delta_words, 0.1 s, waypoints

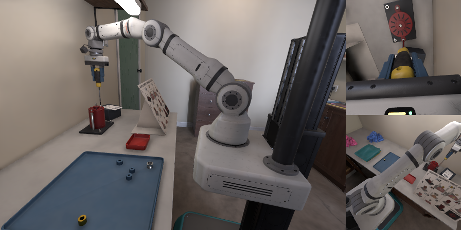R -404 113 900, 0 100 -1, -99 0 14, 33. Base. Camera 1164, 2 31 95, 100 -6 0

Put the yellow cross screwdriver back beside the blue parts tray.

R right 1 up 8 near 1 close 9 B500500500
